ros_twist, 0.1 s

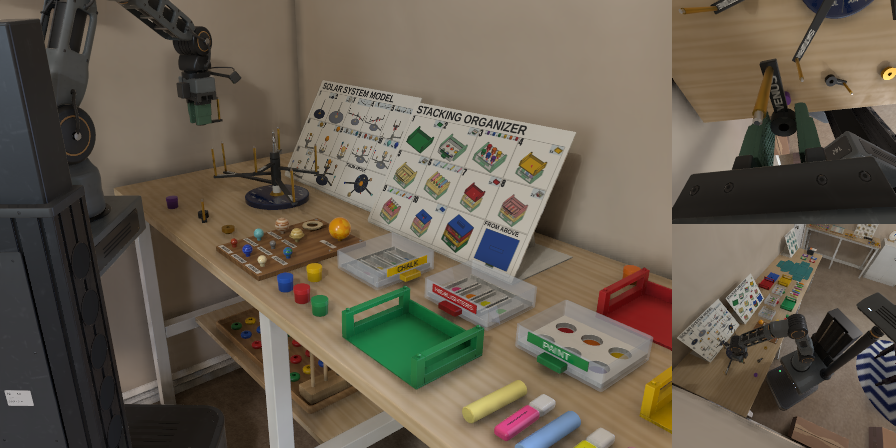R 448 -176 980, 0 0 -100, -74 -67 0, 25. Base. Camera -1049 -607 1285, 93 6 -37, 5 -100 -2

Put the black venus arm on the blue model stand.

twist: {linear: {x: 0.004, y: -0.194, z: 0.020}, angular: {x: -0.03, y: 0.01, z: -0.47}}
gripper: {position: 0.000}
cmd_vel: {linear: {x: 0.000, y: 0.000}, angular: {z: 0.00}}
